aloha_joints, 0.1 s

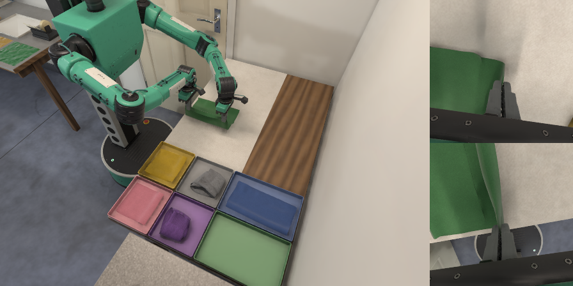R joints 86 17 -104 106 82 -79 89, 480 4 73, 0 -3 -100, 2 -100 3, 3. L joints 68 8 -69 66 64 -95 54, 687 -1 83, 0 -4 -100, 2 -100 4, 3. Torso joints 620. Base. Camera 1026 -813 1013, -27 55 -79, 90 43 0
[1.195, 0.142, -1.202, 1.157, 1.121, -1.654, 0.934, 0.02, 1.510, 0.295, -1.813, 1.849, 1.437, -1.372, 1.561, 0.02, 0.620, 0.000, 0.000, 0.000]

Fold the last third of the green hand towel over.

[1.177, 0.203, -1.184, 1.205, 1.150, -1.621, 0.915, 0.00, 1.513, 0.221, -1.822, 1.796, 1.450, -1.418, 1.582, 0.00, 0.623, 0.000, 0.000, 0.000]
